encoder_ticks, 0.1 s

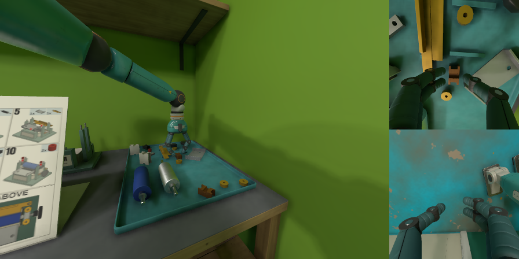R joints -1 34 -76 52 -31 -18 37, -83 -336 347, 0 0 -100, 34 94 0, 33, tips 0 -26 146, 12 24 147, -12 24 147. L joints 86 82 -91 70 -73 67 -17, 509 524 836, 0 0 -100, 94 -34 0, 32, tips 0 25 146, 12 -24 147, -12 -24 147. Torso joints 450. Base. Head 46 11. Camera 170 67 1047, 68 70 -19, 72 -70 0
2033,2432,1188,2645,1699,1840,2468,33,0,-26,146,12,24,147,-12,24,147,3024,2986,1007,2840,1213,2812,1854,32,0,25,146,12,-24,147,-12,-24,147,450,0,0,2048,2570,2173

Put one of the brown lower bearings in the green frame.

2033,2432,1189,2645,1698,1840,2468,33,0,-26,146,12,24,147,-12,24,147,3009,2975,1006,2835,1212,2794,1856,32,0,25,146,12,-24,147,-12,-24,147,450,0,0,2048,2570,2172
